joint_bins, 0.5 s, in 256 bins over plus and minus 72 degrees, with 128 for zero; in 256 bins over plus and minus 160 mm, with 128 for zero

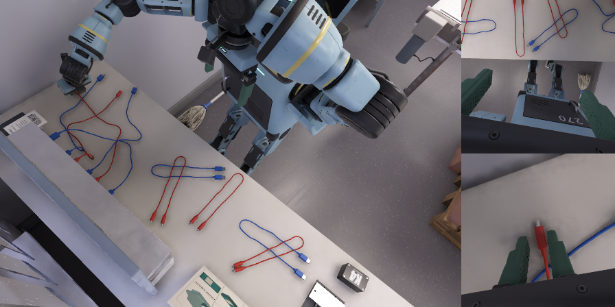R joints 101 46 -116 71 -109 73 -63, 552 -484 25, 6 -44 -89, -99 -12 -1, 24. L joints 159 29 -98 92 -41 107 -113, 341 133 519, 0 0 -100, 0 -100 0, 110. Torso joints 490. Base. Camera 685 452 1008, -42 -30 -86, -76 63 15

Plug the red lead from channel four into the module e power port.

127 127 128 126 128 127 128 0 128 128 128 128 128 128 128 255 128 128 128 128
